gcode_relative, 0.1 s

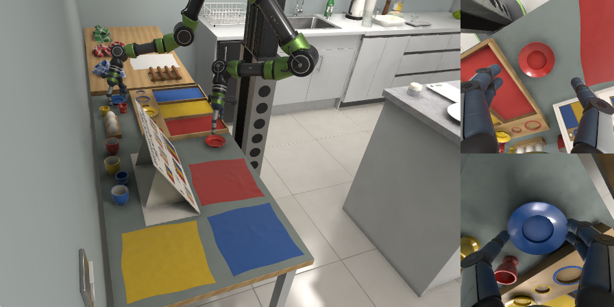R 576 -216 826, -1 0 -100, -58 -82 0, 87, tips 0 -53 145, 12 52 147, -12 51 147. L 151 253 917, 0 0 -100, 43 90 0, 113, tips 0 65 146, 12 -64 147, -12 -64 147. Base. Camera 504 1455 1685, -27 -76 -60, -96 28 8

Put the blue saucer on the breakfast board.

T1 G91 G1 X-0.3 Y0.0 Z2.5 A0.0 B0.0 C0.0 S72.5
T2 G91 G1 X0.0 Y0.0 Z0.0 A0.0 B0.0 C0.0 S112.5
